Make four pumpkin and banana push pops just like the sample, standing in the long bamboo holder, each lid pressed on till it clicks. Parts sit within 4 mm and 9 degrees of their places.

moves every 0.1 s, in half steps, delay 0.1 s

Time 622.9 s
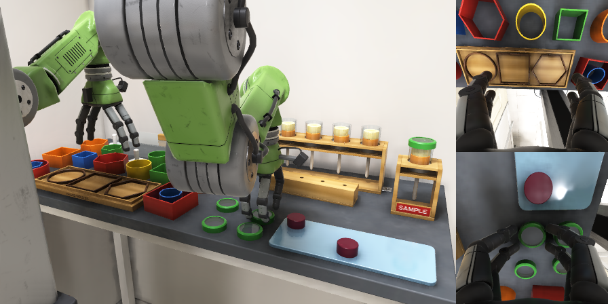C518 R517590428499600500457500410045t518469646i518530646m482530646r482470646e495534355 L425561469499600500589500455126t518574647i518426647m482426647r482574647e406523398

R498510499
R500508497m500501500r500499500
Ri500501500
hold
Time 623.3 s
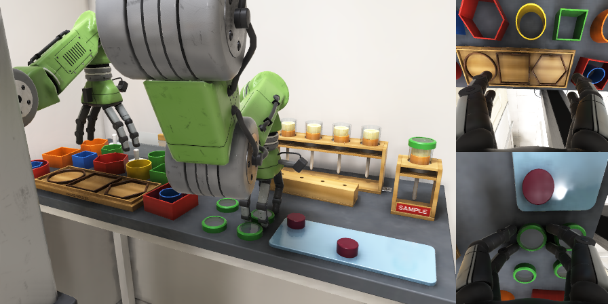C518 R517593428499600500457500410048t518468647i518531646m482532647r482468646e495535355 L425561469500600500589500455126t518574647i518426647m482426647r482574647e406523398

Rt500504500i500497500m500497500r500503500
Rt500506500i500495500m500495500r500505500
hold
R500500500t500506500i500495500m500495500r500505500
Rt500506500i500495500m500495500r500505500
